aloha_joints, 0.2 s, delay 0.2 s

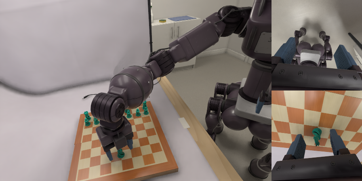R joints 91 51 -29 50 57 -97 124, 884 -391 59, 1 0 -100, -91 42 0, 60. L joints 99 42 -63 127 -103 102 -77, 525 4 100, 0 0 -100, 0 -100 0, 94. Torso joints 88. Camera 1070 -142 476, -65 -52 -55, -57 81 -10
[1.736, 0.734, -1.100, 2.208, -1.793, 1.774, -1.344, 1.00, 1.582, 0.895, -0.502, 0.873, 0.999, -1.690, 2.159, 0.64, 0.088]

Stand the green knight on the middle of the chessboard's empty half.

[1.734, 0.734, -1.101, 2.207, -1.795, 1.772, -1.345, 1.00, 1.624, 0.959, -0.498, 0.976, 1.050, -1.803, 2.213, 0.64, 0.089]
